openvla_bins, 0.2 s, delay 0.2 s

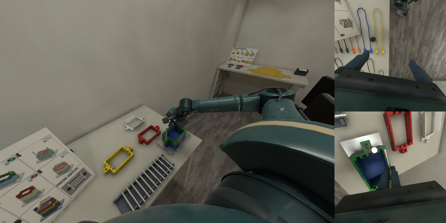R 23 85 665, -29 51 81, -66 -72 22, 7. L -431 448 -4, 0 79 61, 58 49 -64, 110. Base. Head -36 37. Camera 581, 0 -80 -61

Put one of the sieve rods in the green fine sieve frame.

128 129 129 128 127 128 0 128 128 128 128 128 128 255 128 128 128 128 128
